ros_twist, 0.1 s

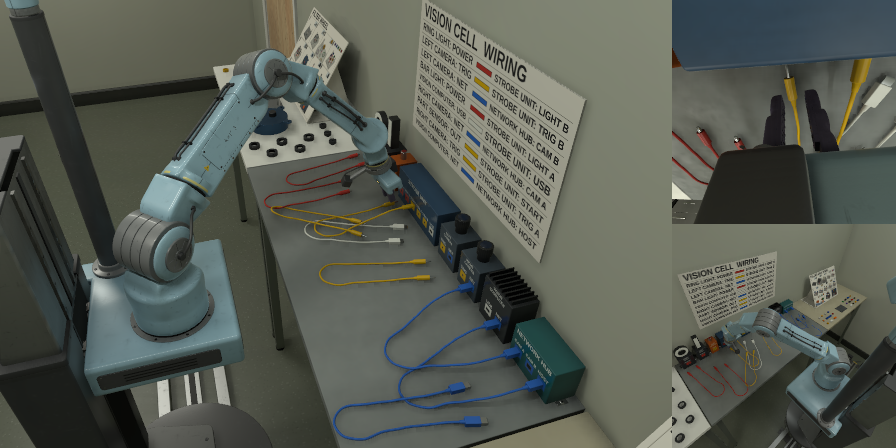R 635 284 41, 29 3 -96, 13 -99 1, 21. Base. Camera 164 -847 863, 22 76 -61, 96 -29 -1

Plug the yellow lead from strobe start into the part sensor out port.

twist: {linear: {x: 0.000, y: 0.000, z: -0.011}, angular: {x: 0.04, y: 0.02, z: 0.04}}
gripper: {position: 0.021}
cmd_vel: {linear: {x: 0.000, y: 0.000}, angular: {z: 0.00}}
